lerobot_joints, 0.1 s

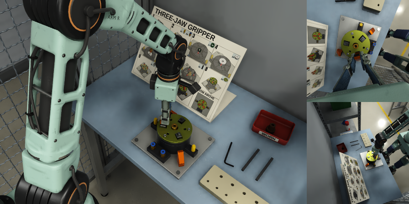R joints -21 20 -16 117 8 44 61, 446 54 137, 0 0 -100, -86 -50 0, 17. Torso joints 405. Base. Camera -28 -317 867, 50 45 -74, 67 -74 1
{"j1.pos": -21.3, "j2.pos": 20.4, "j3.pos": -15.9, "j4.pos": 116.6, "j5.pos": 7.6, "j6.pos": 44.0, "j7.pos": 60.7, "grip.pos": 12, "t1.pos": 404.6, "forward.pos": 0.0, "left.pos": 0.0, "turn_left.pos": 0.0}

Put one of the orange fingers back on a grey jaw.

{"j1.pos": -21.2, "j2.pos": 20.6, "j3.pos": -15.9, "j4.pos": 116.7, "j5.pos": 7.7, "j6.pos": 43.6, "j7.pos": 60.6, "grip.pos": 0, "t1.pos": 404.7, "forward.pos": 0.1, "left.pos": 0.0, "turn_left.pos": 0.0}
